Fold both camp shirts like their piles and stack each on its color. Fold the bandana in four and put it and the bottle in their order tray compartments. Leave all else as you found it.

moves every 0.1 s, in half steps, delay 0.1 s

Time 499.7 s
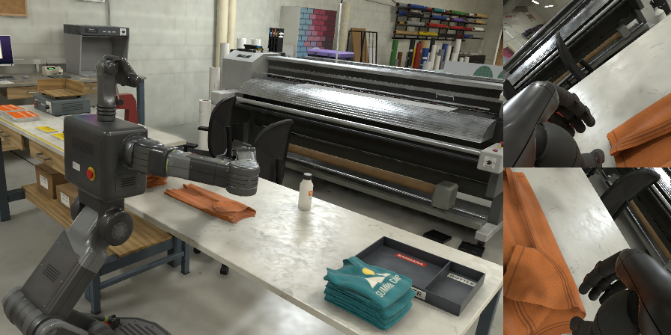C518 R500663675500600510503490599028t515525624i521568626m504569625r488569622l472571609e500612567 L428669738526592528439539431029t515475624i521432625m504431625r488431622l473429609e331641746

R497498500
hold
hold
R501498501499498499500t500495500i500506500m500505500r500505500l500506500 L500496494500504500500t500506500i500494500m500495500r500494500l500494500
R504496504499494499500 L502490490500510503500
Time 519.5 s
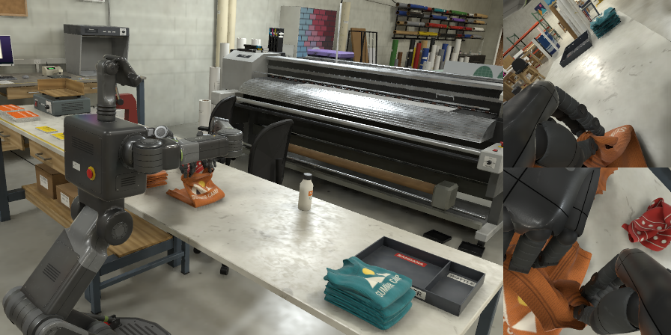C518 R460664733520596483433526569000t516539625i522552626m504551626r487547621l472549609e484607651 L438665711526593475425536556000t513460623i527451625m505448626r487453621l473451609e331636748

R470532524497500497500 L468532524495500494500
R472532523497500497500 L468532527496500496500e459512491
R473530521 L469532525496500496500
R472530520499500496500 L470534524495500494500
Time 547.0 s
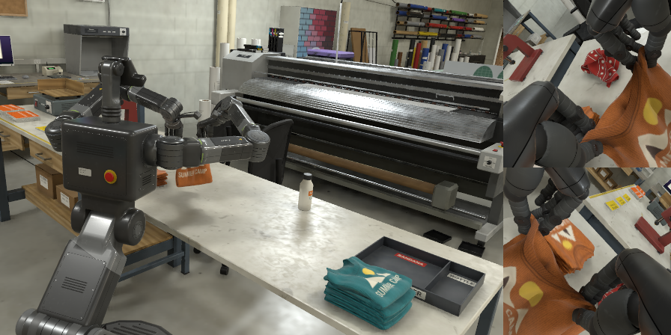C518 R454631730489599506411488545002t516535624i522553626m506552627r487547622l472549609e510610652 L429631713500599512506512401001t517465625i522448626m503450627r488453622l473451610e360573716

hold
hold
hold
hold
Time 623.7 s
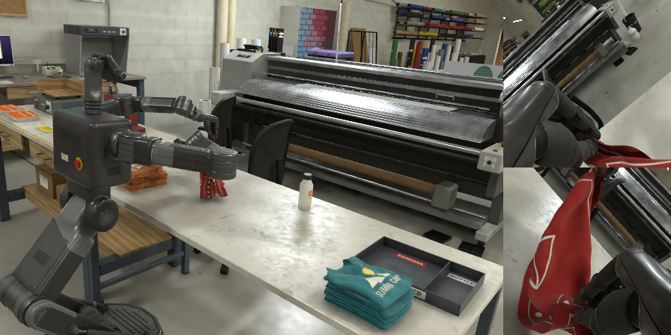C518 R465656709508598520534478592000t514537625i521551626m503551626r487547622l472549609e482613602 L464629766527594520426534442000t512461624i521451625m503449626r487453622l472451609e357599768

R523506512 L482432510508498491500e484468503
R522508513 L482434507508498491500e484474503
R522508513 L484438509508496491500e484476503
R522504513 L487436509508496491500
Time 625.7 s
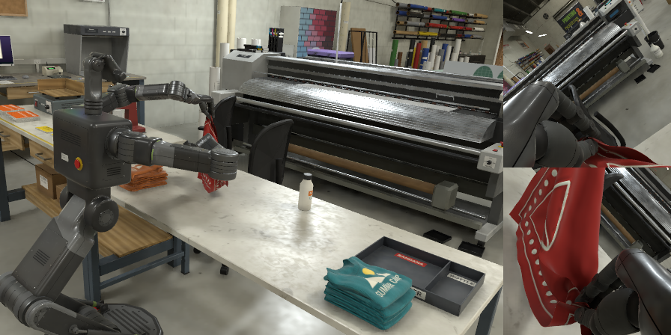C518 R473659712508598520534478592000t513537625i518552626m504553626r487551622l471552610e483614604 L460609770535589529432546442000t512461624i521451625m503449626r487453622l472451609e352591769

Rt502481500i503522500m500520500r500522501l500523500
Rt501477500i501522499m501516499r501513499l502516500
Rt500486500i500513499m500511500r501509498l501509499
Rt500496500i500504500m500505500l501505499
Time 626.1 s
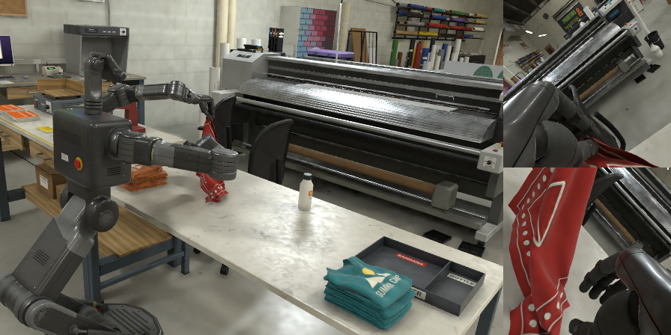C518 R473659712508598520534478592041t515518624i521575625m504573625r487572622l471574610e483614604 L460609770535589529432546442000t512461624i521451625m503449626r487453622l472451609e352591769

Rm500502500
Rr500502500
hold
hold
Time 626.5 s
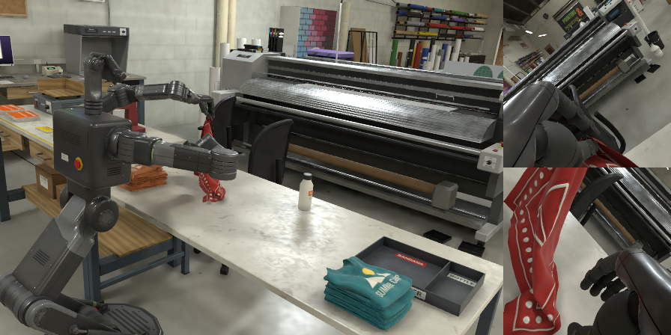C518 R473659712508598520534478592042t515518624i521575626m504575625r487576621l472577609e483614604 L460609770535589529432546442000t512461624i521451625m503449626r487453622l472451609e352591769

hold
hold
hold
hold
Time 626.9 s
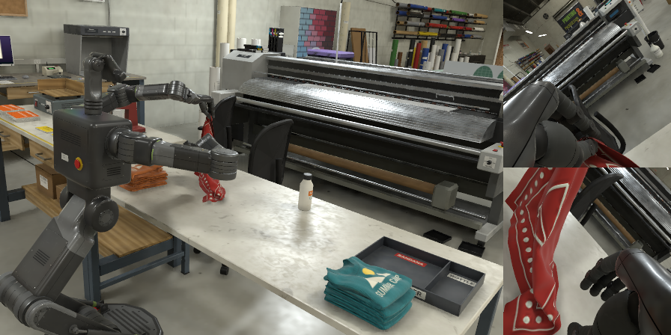C518 R473659712508598520534478592042t515518624i521575626m504575625r487576621l472577609e483614604 L460609770535589529432546442000t512461624i521451625m503449626r487453622l472451609e352591769

hold
R499496496500498500500 L494488502502500499500
R501492492 L491476505503500497500
R502486487502498499500 L488460508505498493500
R504482486503496497500 L485450508506498492500
R508480485504496499500 L485442510508496491500
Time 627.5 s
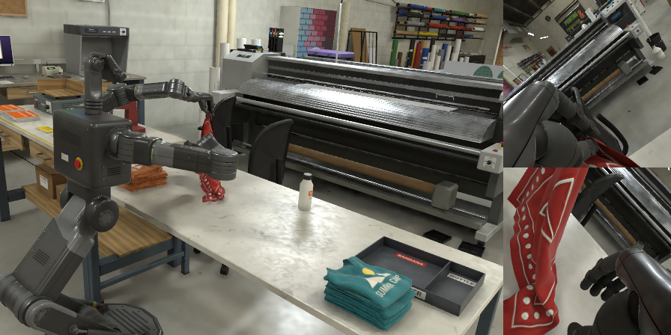C518 R473658711508597521532478592042t515518624i521575626m504575625r487576621l472577609e482613601 L459604771537587531434548443000t512461624i521451625m503449626r487453622l472451609e350589769

R512478484504494499500 L484440512508496491500e487474498
R512476484504494499500 L486438512508496491500e489472496
R512474484506494498500 L489438509508496491500e492472494
R509474486506496498500 L491438505508496491500
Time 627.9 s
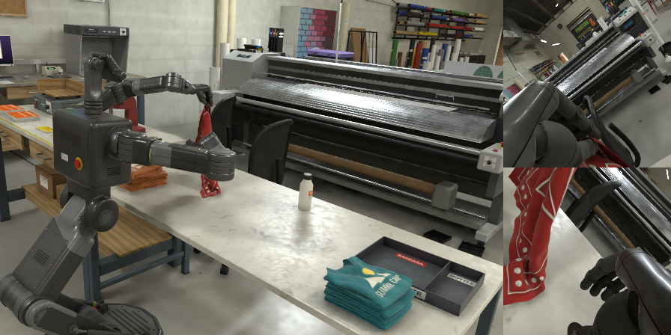C518 R476654708508597524529475592042t515518624i521575626m504575625r487576621l472577609e480611595 L457593773542583536438555444000t512461624i521451625m503449626r487453622l472451609e348584768

R511476488506496498500 L493436504508496491500
R511476491506494498500 L494432502508498491500
R511478491507492499500 L496434501509498489500
R509476492510490499500 L497436503511496491500
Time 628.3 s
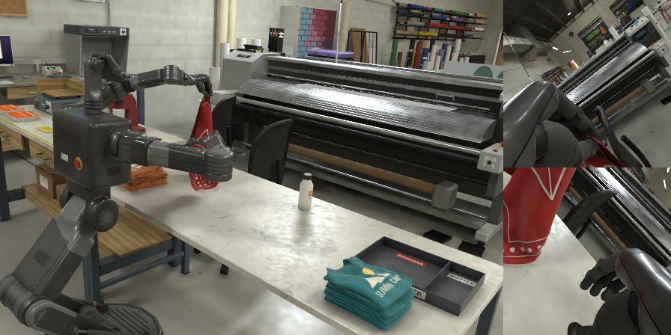C518 R478650706508596528525470592042t515518624i521575626m504575625r487576621l472577609e478611591 L456581774546579541443561446000t512461624i521451625m503449626r487453622l472451609e348580767

R509474492511488498500 L497436503512496489500e504474486
R513472494511488498500e489492478 L498432504511496488500e504472486
R512472495510488496500 L498434504511496488500e502476487
R511472498510490496500 L500436506509496489500e507478486
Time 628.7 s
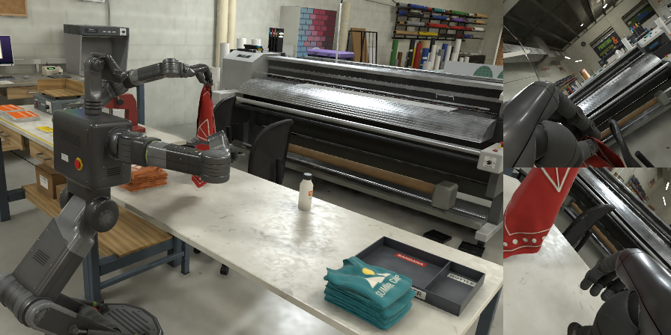C518 R481645705507593536518464592042t515518624i521575626m504575625r487576621l472577609e476610587 L457568775550572548449569449000t512461624i521451625m503449626r487453622l472451609e349575764

R510476496509490498500 L500444506508496491500
R510478499507492499500 L500452503506498492500
R506484500507494499500 L498466501506498495500
R500490500 L497482503505500496500
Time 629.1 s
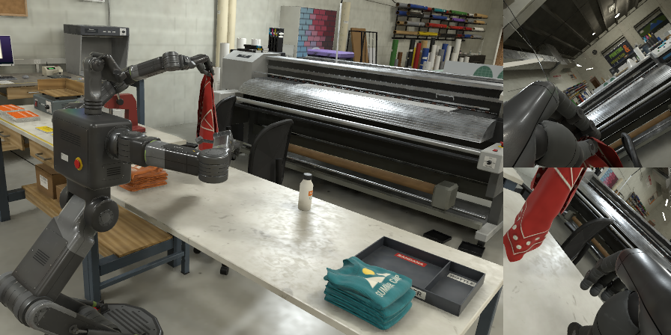C518 R483641705506591541512459590042t515518624i521575626m504575625r487576621l472577609e476610585 L458558776553567552453574452000t512461624i521451625m503449626r487453622l472451609e350573762

L496490501
hold
hold
hold
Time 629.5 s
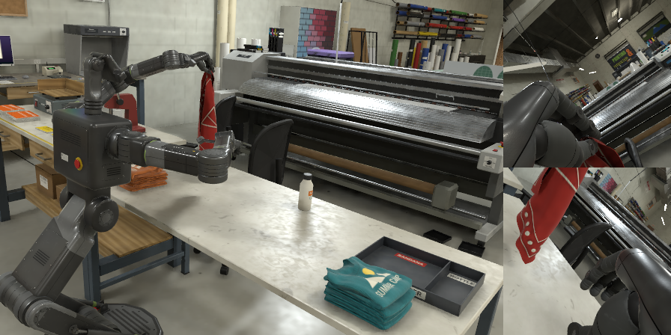C518 R483640705506590542511457590042t515518624i521575626m504575625r487576621l472577609e475610584 L458557776553566553454575453000t512461624i521451625m503449626r487453622l472451609e350573762

hold
hold
L494500500
hold
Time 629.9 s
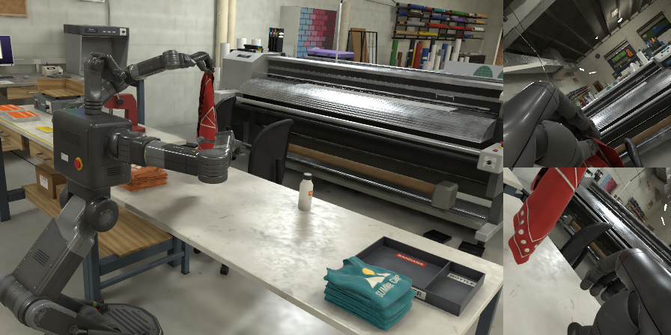C518 R483640705506590542511457590042t515518624i521575626m504575625r487576621l472577609e475610584 L458557776553566553454575453000t512461624i521451625m503449626r487453622l472451609e350573762

hold
hold
hold
hold
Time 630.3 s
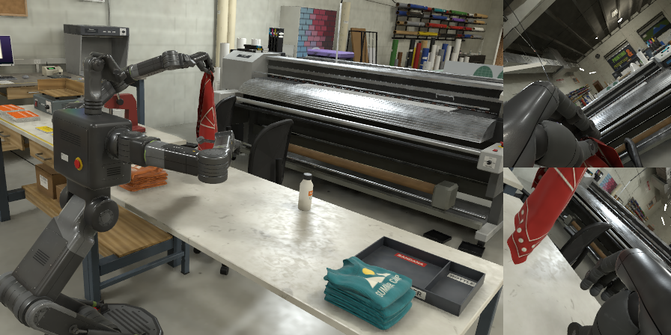C518 R483640705506590542511457590042t515518624i521575626m504575625r487576621l472577609e475610584 L458557776553566553454575453000t512461624i521451625m503449626r487453622l472451609e350573763

hold
hold
hold
hold
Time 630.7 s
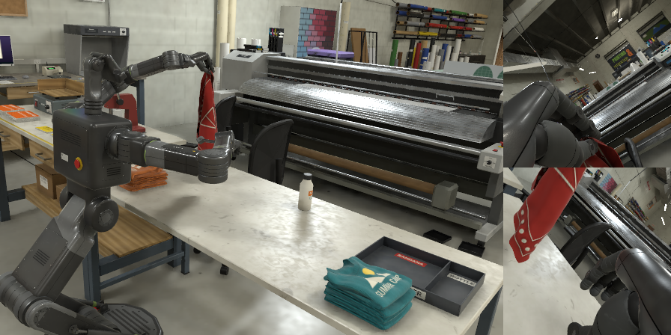C518 R483640705506590542511457590042t515518624i521575626m504575625r487576621l472577609e475610584 L458557776553566553454575453000t512461624i521451625m503449626r487453622l472451609e350573763

hold
hold
hold
hold
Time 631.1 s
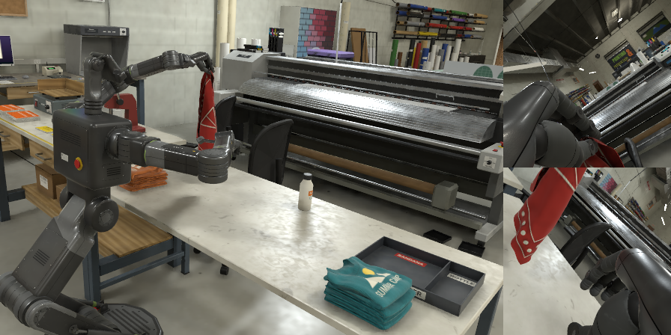C518 R483640705506590542511457590042t515518624i521575626m504575625r487576621l472577609e475610584 L458557776553566553454575453000t512461624i521451625m503449626r487453622l472451609e350573763

hold
hold
hold
hold
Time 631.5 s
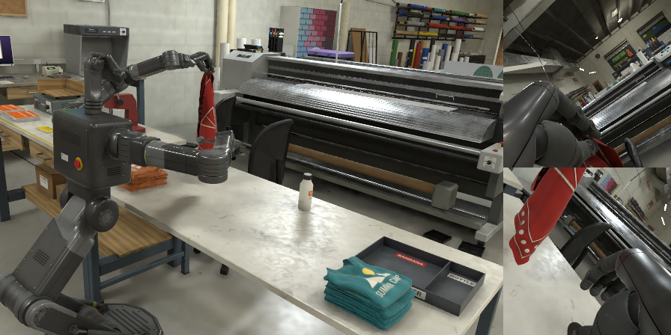C518 R483640705506590542511457590042t515518624i521575626m504575625r487576621l472577609e475610584 L458557776553566553454575453000t512461624i521451625m503449626r487453622l472451609e350573763

hold
hold
hold
hold
